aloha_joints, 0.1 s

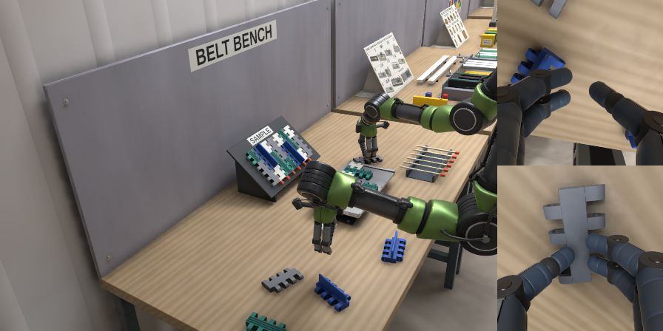R joints 18 21 67 -18 -52 -151, 622 -426 853, 0 -1 -100, -76 65 0, 10, tips 0 -14 145, 12 13 146, -12 13 146. L joints 15 0 106 42 -106 96, 461 249 923, 1 -1 -100, 16 -99 1, 16, tips 0 17 145, 12 -16 147, -12 -16 146. Torso joints 719. Base. Camera 36 1111 1641, 54 -71 -45, -82 -57 -8
[0.269, 0.008, 1.849, 0.740, -1.852, 1.676, 0.12, 0.000, 0.017, 0.145, 0.012, -0.016, 0.147, -0.012, -0.016, 0.146, 0.313, 0.369, 1.172, -0.323, -0.905, -2.636, 0.08, 0.000, -0.014, 0.145, 0.012, 0.013, 0.146, -0.012, 0.013, 0.146, 0.719, 0.000, 0.000, 0.000]

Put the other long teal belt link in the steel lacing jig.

[0.439, 0.106, 1.739, 0.728, -1.944, 1.511, 0.12, 0.000, 0.017, 0.145, 0.012, -0.016, 0.147, -0.012, -0.016, 0.146, 0.314, 0.367, 1.167, -0.325, -0.897, -2.634, 0.00, 0.000, -0.009, 0.145, 0.012, 0.010, 0.146, -0.012, 0.010, 0.146, 0.719, 0.000, 0.000, 0.000]
